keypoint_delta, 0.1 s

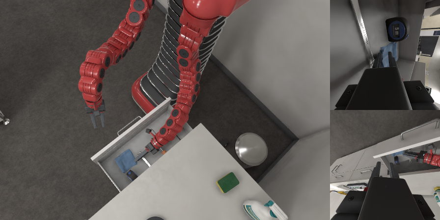R -206 1099 326, 4 91 -42, 97 6 22, 25. L -28 1369 212, -67 55 -50, -43 -84 -33, 18. Camera 1395, 9 93 35, 100 -9 0

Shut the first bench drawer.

R500500500 L509500505500499500500499499
